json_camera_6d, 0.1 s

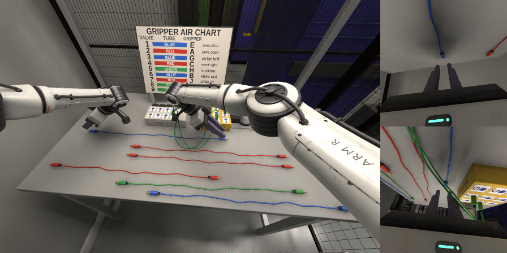R 136 25 585, 71 54 45, 12 -72 68, 25. L -462 -13 619, -78 36 51, -11 72 -68, 25. Camera 1359, 0 -68 -73
{"right": {"position": [0.136, 0.025, 0.585], "rotation": [-0.694, 0.434, 0.574, 0.116, -0.720, 0.685], "gripper": 0.025}, "left": {"position": [-0.462, -0.013, 0.619], "rotation": [0.613, 0.588, 0.528, -0.107, 0.723, -0.682], "gripper": 0.025}}

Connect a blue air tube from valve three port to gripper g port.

{"right": {"position": [0.136, 0.027, 0.587], "rotation": [-0.695, 0.433, 0.574, 0.108, -0.726, 0.679], "gripper": 0.025}, "left": {"position": [-0.462, -0.012, 0.623], "rotation": [0.614, 0.586, 0.529, -0.109, 0.726, -0.679], "gripper": 0.025}}
